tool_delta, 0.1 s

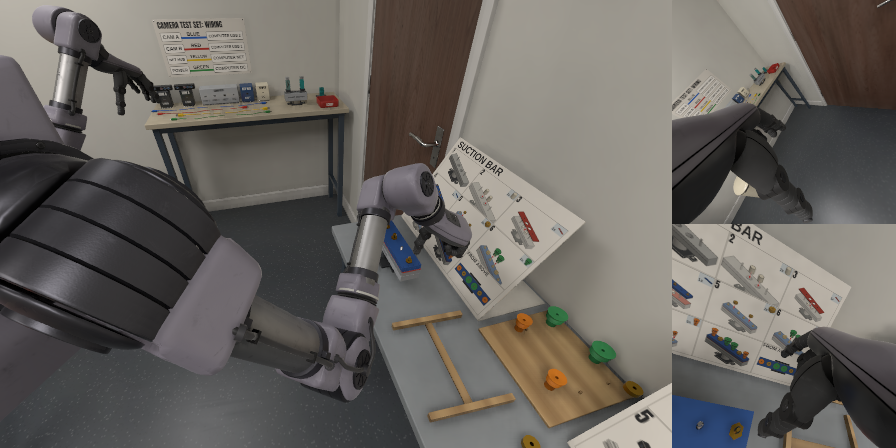R 240 477 516, 1 99 13, 100 -1 1, 62, tips 15 -6 124, 25 100 126, 5 43 75, -11 40 66, -27 38 59. L -555 277 896, 0 100 0, -35 0 -94, 96, tips 15 12 123, 26 -105 124, 5 -106 125, -16 -106 122, -40 -102 103. Base. Camera 623, 0 62 79, 100 -1 0

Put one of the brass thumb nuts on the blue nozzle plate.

R462520491495506517486t500511501i499490500m500500500r500500500l500500500 L500500500500500500500 B500500500
